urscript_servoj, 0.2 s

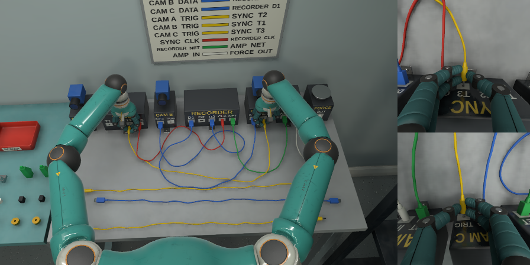R joints 112 60 -78 58 95 -85 -68, 674 -306 829, 6 1 -100, -1 100 1, 6, tips 0 -13 145, 12 10 146, -12 10 146. L joints 109 48 -63 55 84 -96 -58, 667 212 829, -1 1 -100, -2 100 1, 5, tips 0 12 145, 12 -10 147, -12 -10 146. Torso joints 349. Base. Camera -140 -69 1913, 58 1 -81, -2 -100 -3
servoj([1.9575, 1.0531, -1.3600, 1.0120, 1.6573, -1.4878, -1.1810]) # right
rq_move(243) # right
set_thumb([0.000, -0.013, 0.145]) # right
set_index([0.012, 0.010, 0.146]) # right
set_middle([-0.012, 0.010, 0.146]) # right
servoj([1.9004, 0.8318, -1.1013, 0.9610, 1.4590, -1.6796, -1.0167]) # left
rq_move(244) # left
set_thumb([0.000, 0.012, 0.145]) # left
set_index([0.012, -0.010, 0.147]) # left
set_middle([-0.012, -0.010, 0.146]) # left
set_torso([0.349])
set_base([0.000, 0.000, 0.0000])

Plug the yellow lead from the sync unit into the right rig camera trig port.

servoj([1.9541, 1.0588, -1.3588, 1.0276, 1.6457, -1.4681, -1.1708]) # right
rq_move(255) # right
set_thumb([0.000, -0.004, 0.142]) # right
set_index([0.012, 0.002, 0.143]) # right
set_middle([-0.012, 0.002, 0.143]) # right
servoj([1.9055, 0.8218, -1.1027, 0.9368, 1.4542, -1.6753, -1.0290]) # left
rq_move(255) # left
set_thumb([0.000, 0.003, 0.140]) # left
set_index([0.012, -0.002, 0.144]) # left
set_middle([-0.012, -0.003, 0.144]) # left
set_base([0.000, 0.000, -0.0001])
